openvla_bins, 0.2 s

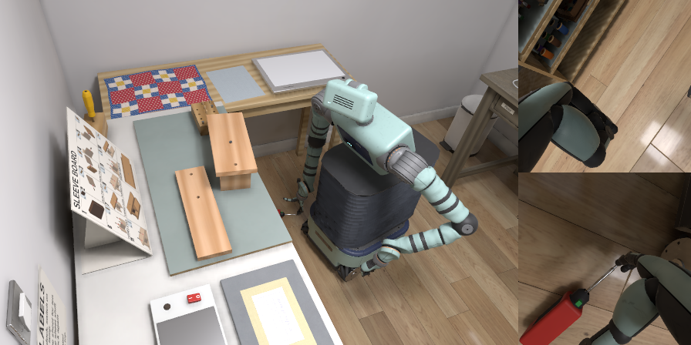R 174 194 2320, -79 38 47, 60 60 53, 81, tips 13 -31 88, 17 110 90, 3 111 91. L 477 441 1761, 25 65 72, 96 -28 -8, 0, tips 18 -37 68, 15 -39 104, 5 -37 62. Base. Camera 1867, 5 -71 -70

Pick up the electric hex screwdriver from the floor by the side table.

131 130 126 128 122 117 255 128 128 128 128 128 128 128 128 128 128 128 128 128 128 128 0 128 128 128 128 128 128 128 128 128 128 128 128
